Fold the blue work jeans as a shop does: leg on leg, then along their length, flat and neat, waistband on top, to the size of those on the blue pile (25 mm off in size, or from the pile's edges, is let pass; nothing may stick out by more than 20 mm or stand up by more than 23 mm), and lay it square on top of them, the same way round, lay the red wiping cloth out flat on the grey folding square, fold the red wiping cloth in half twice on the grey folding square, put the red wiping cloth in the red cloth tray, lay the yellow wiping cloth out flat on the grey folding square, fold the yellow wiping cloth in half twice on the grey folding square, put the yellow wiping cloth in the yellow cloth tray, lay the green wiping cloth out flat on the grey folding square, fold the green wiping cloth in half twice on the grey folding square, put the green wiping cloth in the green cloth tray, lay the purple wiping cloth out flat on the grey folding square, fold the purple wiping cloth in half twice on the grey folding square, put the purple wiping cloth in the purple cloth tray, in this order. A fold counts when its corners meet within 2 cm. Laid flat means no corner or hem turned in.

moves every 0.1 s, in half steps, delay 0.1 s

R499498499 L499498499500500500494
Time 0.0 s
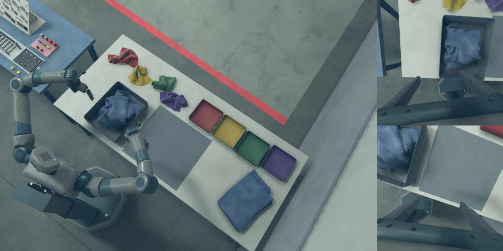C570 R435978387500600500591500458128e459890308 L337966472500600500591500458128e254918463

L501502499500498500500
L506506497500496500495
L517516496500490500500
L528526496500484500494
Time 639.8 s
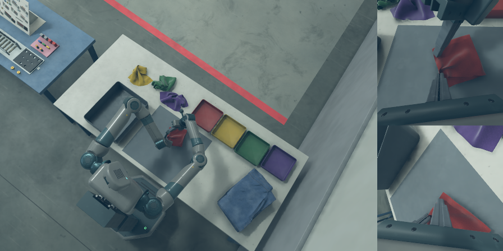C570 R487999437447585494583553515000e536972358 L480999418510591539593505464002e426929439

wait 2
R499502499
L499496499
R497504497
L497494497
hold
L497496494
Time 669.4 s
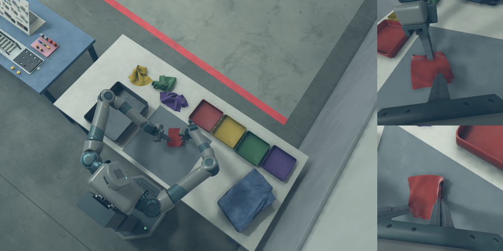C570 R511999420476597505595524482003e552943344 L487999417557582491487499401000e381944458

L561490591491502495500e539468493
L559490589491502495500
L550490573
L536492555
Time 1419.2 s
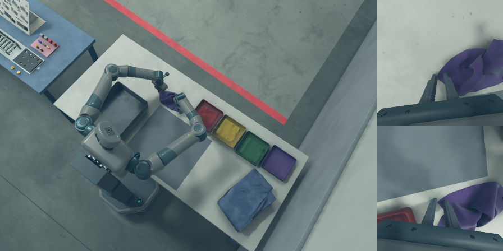C570 R505999479498600503446497584022e535950402 L466999520502600499579498439023e384952510

R494506503 L505506494
R494506503499500501497 L505506494499500499496
hold
R496506502 L501506496
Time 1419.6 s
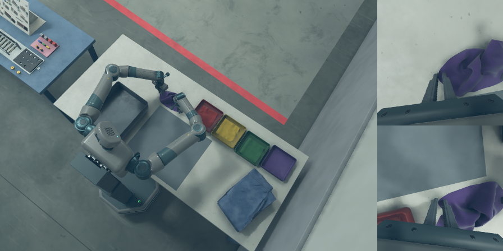C570 R504999480498600503446497584016e534950403 L467999519502600499579497439016e384952510

R497506500500500500500
hold
hold
hold
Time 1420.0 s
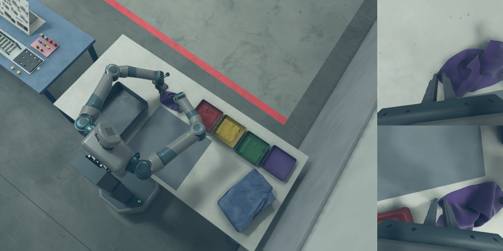C570 R504999480498600503446497584016e534950403 L467999519503600498579497439016e384952510

R499508499500500500497 L499506499501500501503
R499508499499500499494 L496506499501500501506
R499508499 L494504500
R497506500496500499497 L493504502501500501503
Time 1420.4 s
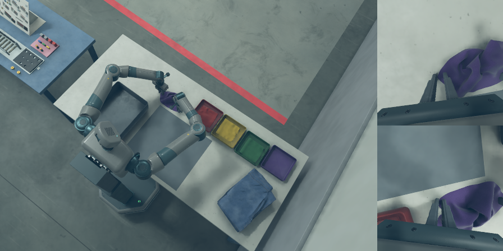C570 R504999481498600503446497584010e534950403 L467999519503600499579497439022e385952510

hold
R494506500496500499503 L493504502
R494506500 L493504502
R493506502499500499497 L492504503500498503505
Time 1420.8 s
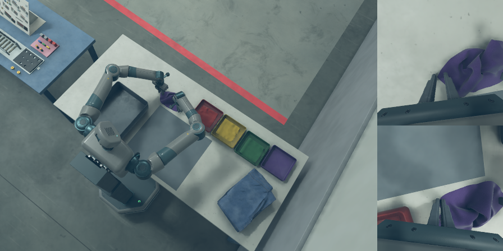C570 R504999481499600501446498584006e533950404 L467999519502600499579497439025e384952510

hold
R496506502 L494506503
L494504503501500501500
R499506501
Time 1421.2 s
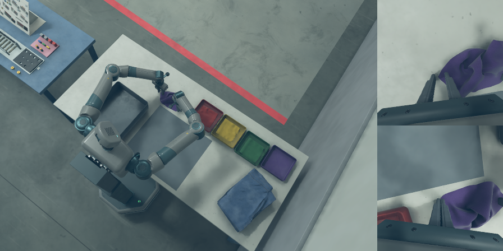C570 R503999482499600501446499584002e532950405 L466999520502600499579498439030e384952510

hold
L494504500500500500505
hold
hold
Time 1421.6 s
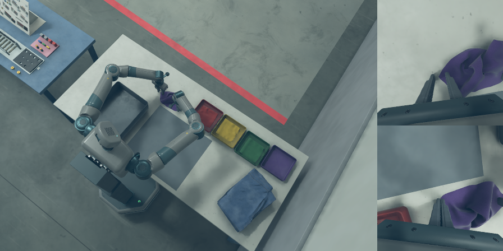C570 R503999482499600501446499584002e532950406 L466999520502600499579498439035e384952510

L496504499501500501497
hold
hold
hold
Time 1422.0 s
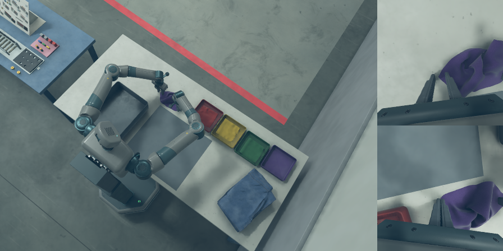C570 R503999482499600501446499584002e532950406 L466999520502600499579498439032e384952510

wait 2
L499504499
L500504497499500501495
hold
L500504497500500500497
L501504496
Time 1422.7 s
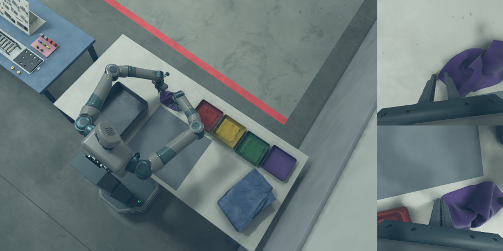C570 R503999482499600501446499584002e532950406 L466999520502600499579498439025e384952510

hold
L501504496
L503502494
L501502496502500504500e520496493
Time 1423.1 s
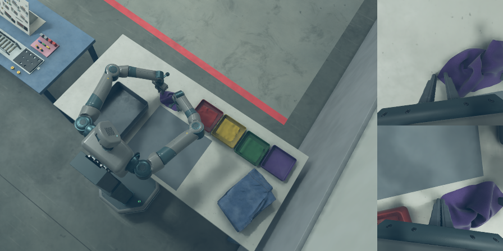C570 R503999482499600501446499584002e532950406 L466999520502600499579498439025e384952510

L500502494505500507496
L498500496509500511500
L498500496511500515500
L498500496512500516500
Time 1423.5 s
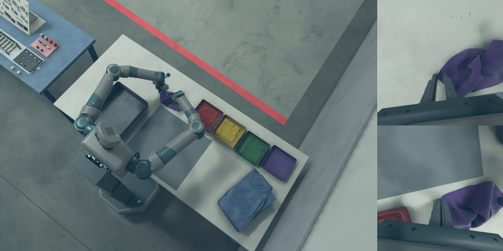C570 R503999482499600501446499584002e532950406 L467999519499600502579502439021e386950510

L499502499514500518497
L499502499515500519500
L499502499514500518500
L499502499512500516500
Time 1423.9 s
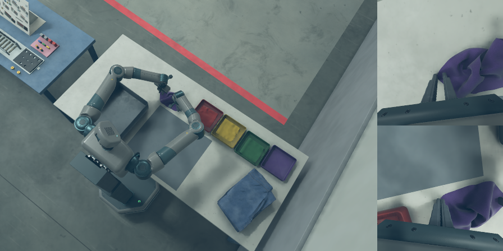C570 R503999482499600501446499584002e532950406 L467999519490599508578513439018e393949507

L499504499509498511503
hold
L497506500
L497506500
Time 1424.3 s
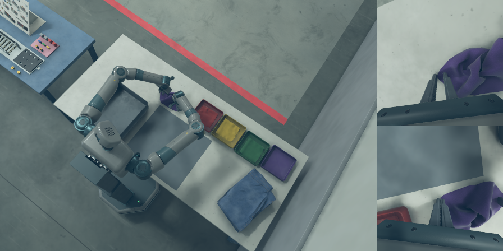C570 R503999482499600501446499584002e532950406 L467999519484598513578520440020e398948505

hold
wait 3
L497506500500500500504
L494506500499500499509
L493506502496500496500
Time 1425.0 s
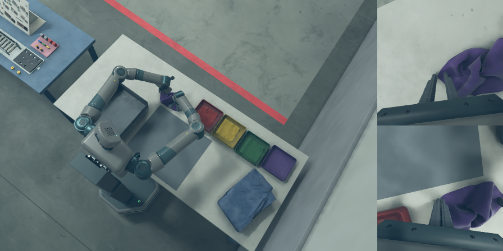C570 R503999482499600501446499584002e532950406 L467999519484598513578520441029e398948505

L493506502495500493500
L492506503492500490500
L492506503491500489500
L493508502488500486500
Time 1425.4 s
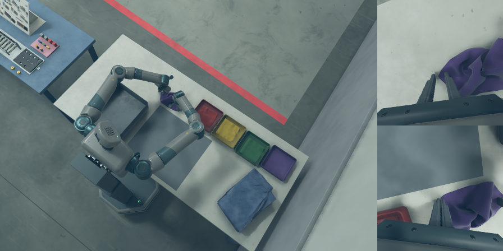C570 R503999482499600501446499584002e532950406 L467999520488599510578515440029e395948506

L494508500488500484505
L497508500486500482500
L497508500488500484500
L497508500490500488496
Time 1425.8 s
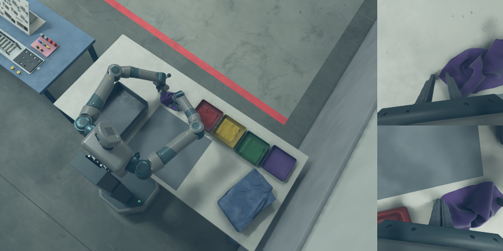C570 R503999482499600501446499584002e532950406 L466999520497600503579504439034e388950509

L499506499494500492494
L499506499
hold
L500506497499500499500
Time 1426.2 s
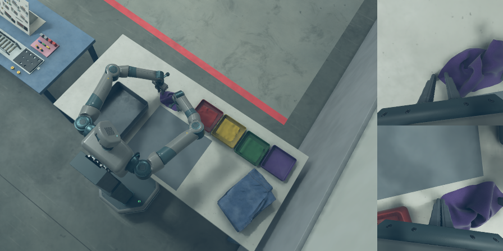C570 R503999482499600501446499584002e532950406 L466999520501600499579498439028e385952510

L500506497499500499496
L501506496
L501506496
hold
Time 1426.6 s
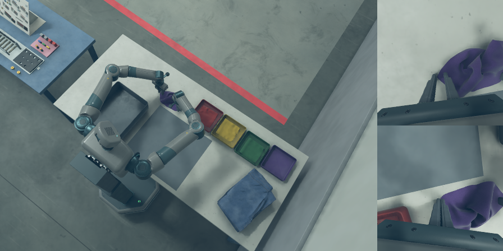C570 R503999482499600501446499584002e532950406 L466999520502600499579497439024e384952510

L500506497500500500497
L500506497
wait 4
L499506499503500503500
L500506497503500506500e522496493
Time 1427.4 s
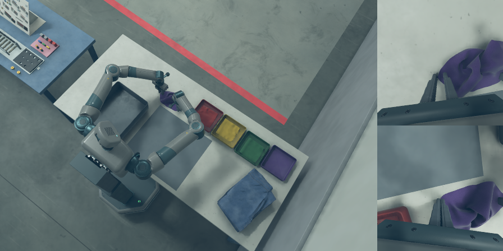C570 R503999482499600501446499584002e532950406 L467999519503600498579497439021e384952510

L500504497506500508500
L500504497509498511500
L499502499510498512500
L499502499509500514500
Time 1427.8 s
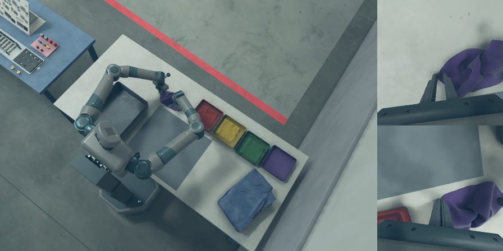C570 R503999482499600501446499584002e532950406 L467999519499600501579501439021e387951509

L499502499509500514500
L499502499511500515500
L497502497512500514500
L497502497512500514500
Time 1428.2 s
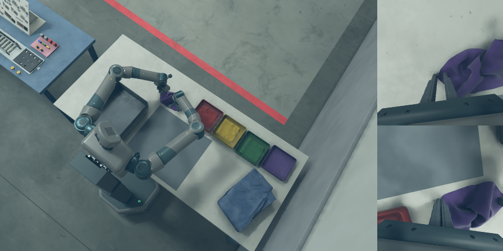C570 R503999482499600501446499584002e532950406 L467999519493600506579509439021e392949508

L497504497510500512500
L499504499508500510500
L497504500505500507500
hold
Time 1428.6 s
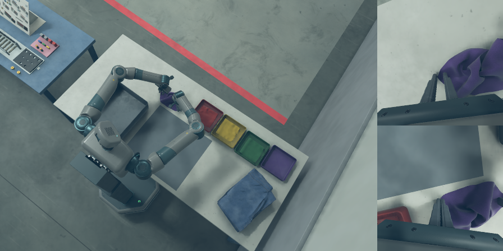C570 R503999482499600501446499584002e532950406 L467999519487598511578517440021e396948506

hold
hold
L497506500503500506500
L497506500506500508500
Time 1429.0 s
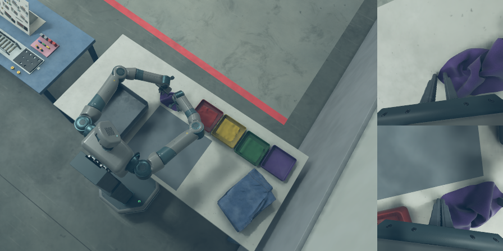C570 R503999482499600501446499584002e532950406 L467999519485598512578519440021e397948505

L499504499509500514500
L499504499514500518500
L497504497517500520500
L497504497517500520500
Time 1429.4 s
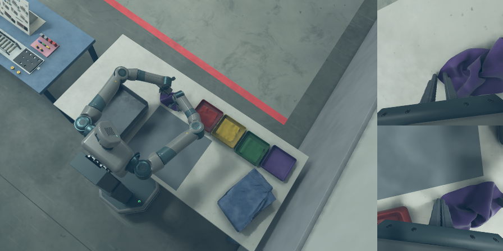C570 R503999482499600501446499584002e532950406 L467999519480597515577525441021e401948503

L497504497515500519500
L497506497512500516497
L497508497509500514500
L500508497509500511500
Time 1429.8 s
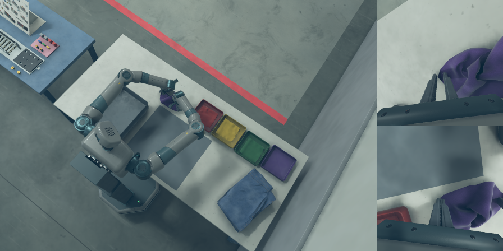C570 R503999482499600501446499584002e532950406 L467999519471593523573537443021e408948499

L498508496508500510500
L498508496506500508496
L497510497505500507500
L499508499
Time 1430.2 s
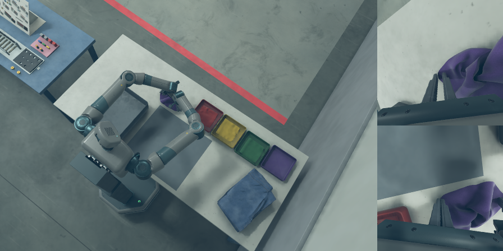C570 R503999482499600501446499584002e532950406 L468999519466590527571544445016e412949497

hold
hold
hold
L497510497499498499500
L496510499495498493500
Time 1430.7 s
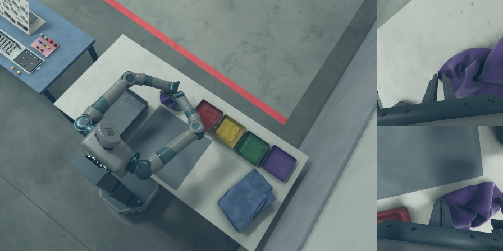C570 R503999482499600501446498584002e532950406 L468999519464589528570545445016e414949496

L496510499491498486500e477500517
L496512499486500482500
L496512499483500477500
L496512499480500474500
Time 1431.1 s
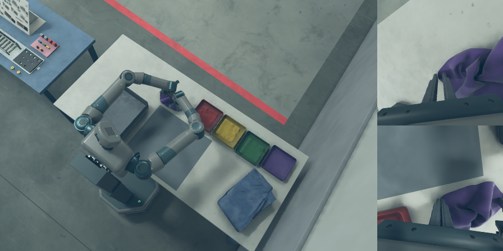C570 R503999482499600501446499584002e532950406 L468999519469592524573540444016e410948498

L499512499480500474500
L499512499482500475500
L499510499482500475500
L497510500482500475500
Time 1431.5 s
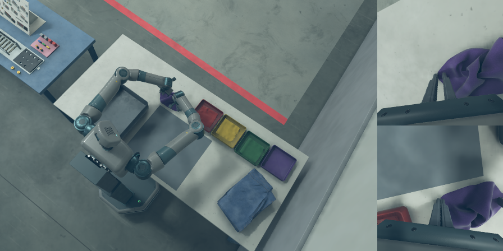C570 R503999482499600501446499584002e531949406 L468999519481597515577524441016e401948504

L497510500481500477500
L496510499482500478500
L497508500485500481500
L497508497489500485500
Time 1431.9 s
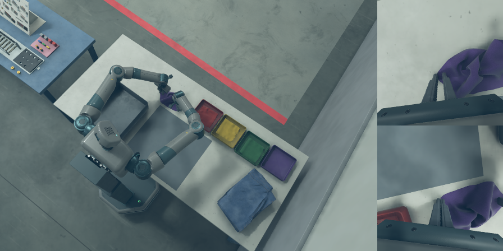C570 R503999482499600501446499584002e531949406 L468999519493600505579508439016e392950508

hold
hold
hold
hold
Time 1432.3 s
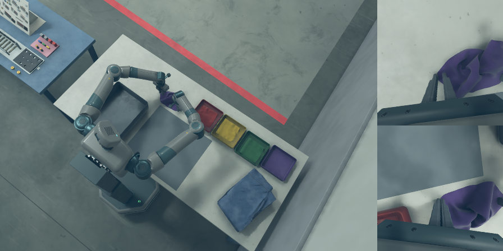C570 R503999482499600501446499584002e531949406 L468999519500600501579500439016e387951509

L496504499499500501503
L494504500499500501506
L493502502
L494500503
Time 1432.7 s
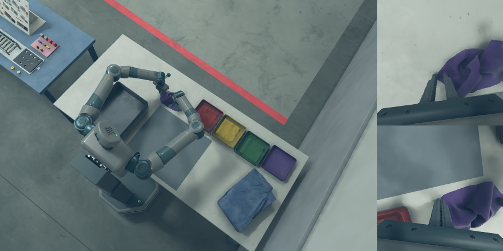C570 R503999482499600501446499584002e531949406 L467999519500600500579500439022e387952509

L494496503
L496490502
L497480500
L501474499501500499503
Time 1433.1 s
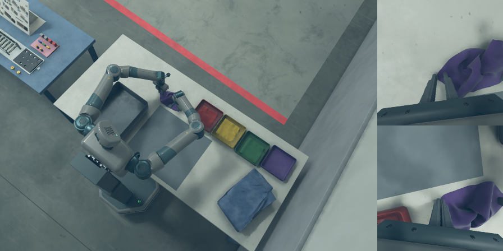C570 R503999482499600501446499584002e531949406 L467999519500600500579500439022e386951509

L501474499501500499503
L501480496500500500490
L503488494
L507494490501500501485
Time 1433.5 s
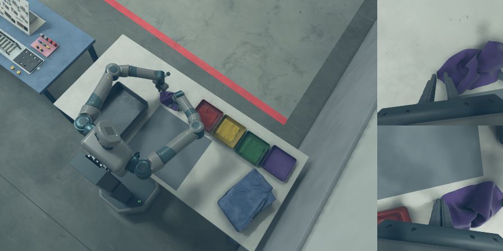C570 R503999482499600501446499584002e531949406 L467999519500600500579500439025e385949510

L512498487
L515500487503500503497
L515500487
L511500491
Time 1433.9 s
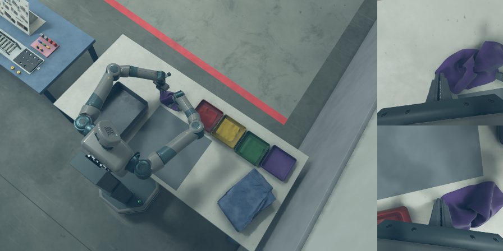C570 R503999482499600501446499584002e531949406 L468999518499600501579501439004e387949509

L507498493
hold
hold
hold
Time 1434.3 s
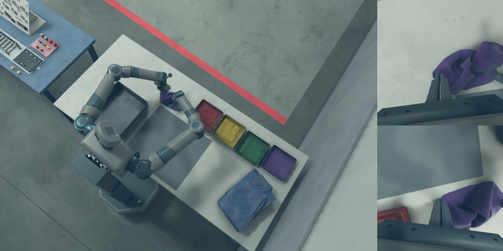C570 R503999482499600501446499584002e531949406 L470999517499600501579502439004e389949509

hold
hold
hold
L500500500
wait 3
L499502501501500501500
L496504504
L495508506502500504500
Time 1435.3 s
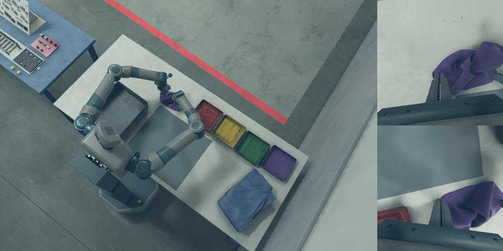C570 R503999482499600501446499584002e531949406 L470999517499600502579502439004e389949509

L493510507503500506500
L493512505
L494514503
L496514502
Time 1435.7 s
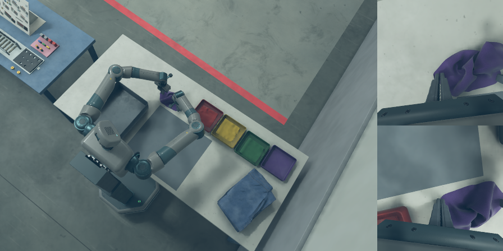C570 R503999482499600501446499584002e531949406 L470999518496600503579505439004e391950508

L497514500
L499510499
L499508499501500501505
L497504500
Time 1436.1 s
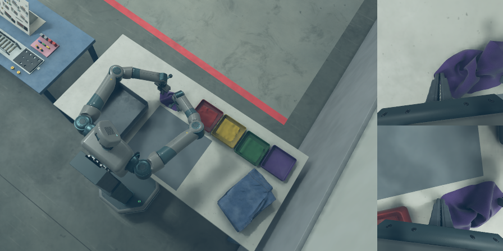C570 R503999482499600501446499584002e531949406 L469999518496600503579505439004e391952508

hold
hold
L497504500500500500504
L494504500
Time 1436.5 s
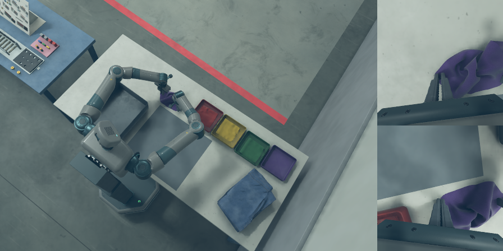C570 R503999482499600501446499584002e531949406 L469999518496600503579506439008e391952508

L493504502500500500504
L492502503
L492502503500500500505
L492502506
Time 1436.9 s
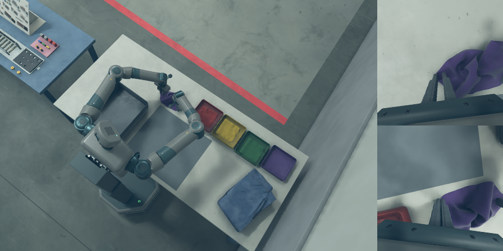C570 R503999482499600501446499584002e531949406 L469999519496600503579505439016e390952508

L493504505501500501505
L492504506
L490504505500500500505
L489504506e501500501
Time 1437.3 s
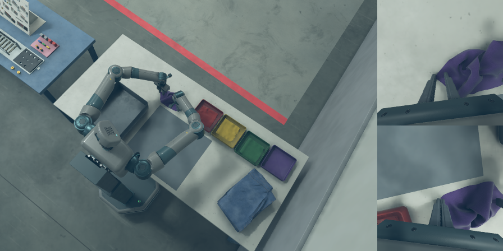C570 R503999482499600501446499584002e531949406 L468999519496600503579505439026e389952508

L490504505500500500504
L490504505500500500500
L490504502500500500503
L490504502
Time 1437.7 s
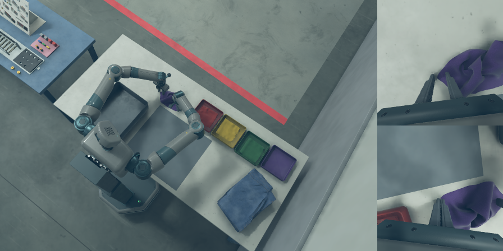C570 R503999482499600501446499584002e532950406 L467999520497600503579504439035e388951509

L493504502499500499500
L494506500497500497500
L496506502496500496500
L497506500497500494500
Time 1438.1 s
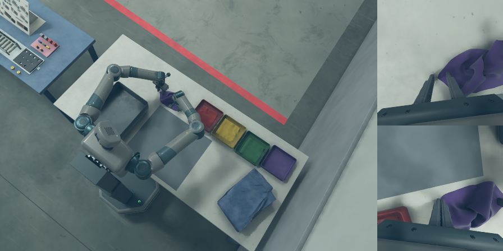C570 R503999482499600501446499584002e532950406 L466999521498600502579503439039e387951509

L497506500497500494500
hold
L497506500499500499500
hold
